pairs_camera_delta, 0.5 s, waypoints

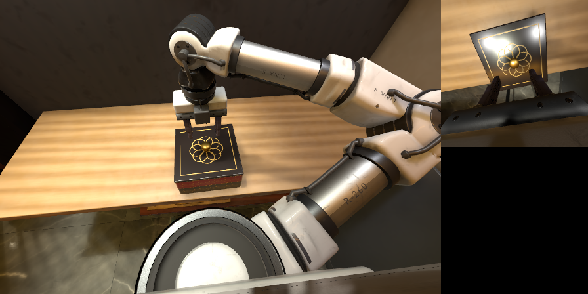R -43 -40 478, 0 58 81, 99 -11 8, 60. Base. Head -6 54. Camera 549, 0 -59 -81

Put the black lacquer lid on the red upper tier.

position x=+4 y=+16 z=-28 rotation rx=-0.2 ry=+0.0 rz=+0.0 | base forward=+0 left=+0 turn_left=+0.0
